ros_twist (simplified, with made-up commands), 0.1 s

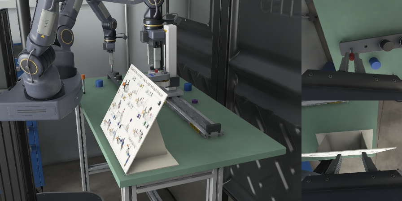R 502 -317 332, 0 0 -100, 31 -95 0, 51. L 272 574 113, 0 0 -100, 7 -100 0, 12. Base. Camera 471 -1604 664, 1 94 -34, 100 -2 -2

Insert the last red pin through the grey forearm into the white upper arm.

right_twist: {linear: {x: 0.000, y: 0.000, z: 0.000}, angular: {x: 0.00, y: 0.00, z: 0.00}}
right_gripper: {position: 0.051}
left_twist: {linear: {x: 0.069, y: -0.143, z: 0.111}, angular: {x: 0.00, y: 0.01, z: -0.08}}
left_gripper: {position: 0.006}
cmd_vel: {linear: {x: 0.000, y: 0.000}, angular: {z: 0.00}}
